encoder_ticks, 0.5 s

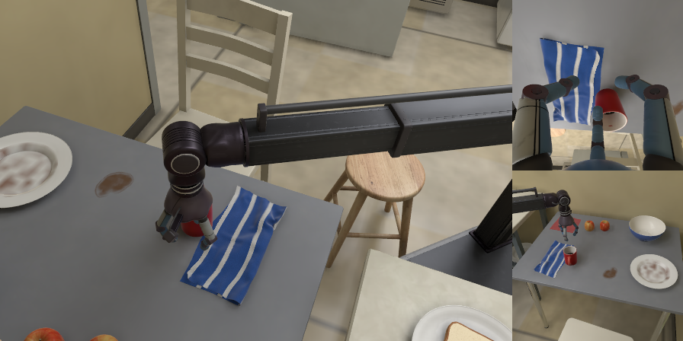R joints 13 248 248 0 -90 55, 961 -212 124, 0 -1 -100, 37 -93 1, 60, tips 0 -39 147, 33 19 147, -32 19 147. Torso joints 620. Camera 1090 312 897, -31 -60 -73, -91 41 5
2196,248,248,2044,1025,2678,60,0,-39,147,33,19,147,-32,19,147,620

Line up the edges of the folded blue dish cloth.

2176,250,250,2044,1026,2592,55,0,-36,146,31,18,146,-31,18,147,620
